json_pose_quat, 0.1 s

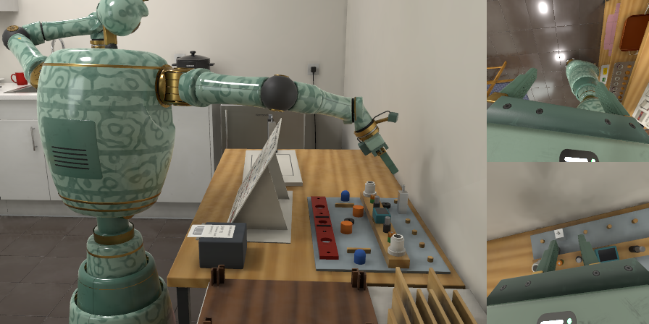R 283 -808 165, 19 -55 -82, -95 -30 -1, 38. L 395 295 368, 0 0 -100, 0 -100 0, 110. Base. Camera -1196 -954 609, 88 37 -28, 38 -92 -2
{"right": {"position": [0.283, -0.808, 0.165], "rotation": [0.174, 0.768, -0.563, 0.249], "gripper": 0.038}, "left": {"position": [0.395, 0.295, 0.368], "rotation": [0.002, 1.000, 0.000, -0.001], "gripper": 0.110}, "base": [0.000, 0.000, 0.000]}

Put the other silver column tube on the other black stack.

{"right": {"position": [0.282, -0.808, 0.165], "rotation": [0.174, 0.768, -0.563, 0.250]}, "left": {"position": [0.394, 0.295, 0.369], "rotation": [0.002, 1.000, 0.000, 0.000]}, "base": [0.017, 0.005, 0.000]}
